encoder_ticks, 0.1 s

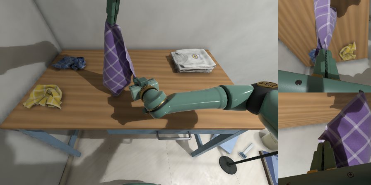R joints 82 25 -99 113 16 -80 112, 567 15 910, 87 37 -32, -40 91 -4, 2. L joints 136 3 -108 58 154 -129 151, 588 86 1159, 18 29 -94, -84 54 1, 2. Torso joints 255. Base. Head 0 50. Camera 179 0 1284, 64 0 -77, 0 -100 0
2981,2328,918,3338,2231,1138,3319,2,3595,2085,823,2704,3797,579,3768,2,255,0,0,2048,2047,2618

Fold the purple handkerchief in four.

3041,2396,899,3398,2299,1195,3255,0,3600,2096,830,2729,3811,584,3771,0,255,0,0,2048,2047,2618
